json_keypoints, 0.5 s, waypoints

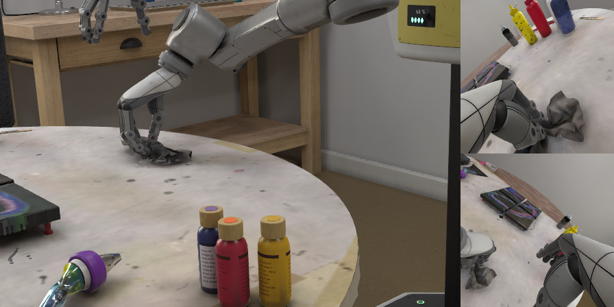R 548 -439 213, 0 0 -100, 100 0 0, 104, tips 9 -10 133, 25 112 135, 7 113 135, -11 113 131. L 598 -303 17, 0 0 -100, -93 37 0, 0, tips 17 -42 134, 27 -55 136, 5 -53 136, -11 -52 131. Camera 1280 832 357, -59 -76 -26, -78 62 -5
{"right": {"points": [548.2, -439.3, 332.8, 486.0, -439.1, 212.9, 609.7, -439.1, 212.6], "thumb": [8.8, -9.9, 133.1], "index": [24.9, 112.2, 134.9], "middle": [6.5, 112.7, 135.4], "ring": [-11.4, 113.1, 131.4]}, "left": {"points": [598.3, -303.7, 137.4, 588.9, -299.8, 17.4, 607.5, -307.2, 17.3], "thumb": [17.2, -42.5, 134.5], "index": [26.6, -55.3, 136.1], "middle": [5.2, -52.8, 135.8], "ring": [-10.9, -51.8, 131.4]}}

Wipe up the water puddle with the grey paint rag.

{"right": {"points": [547.8, -439.0, 332.7, 485.8, -439.1, 212.8, 609.5, -439.0, 212.6]}, "left": {"points": [576.5, -306.3, 137.9, 567.0, -302.3, 17.9, 585.8, -309.8, 17.9], "thumb": [20.6, -69.4, 122.6], "index": [21.4, -38.4, 128.8], "middle": [5.4, -43.6, 130.8], "ring": [-10.9, -51.7, 131.4]}}
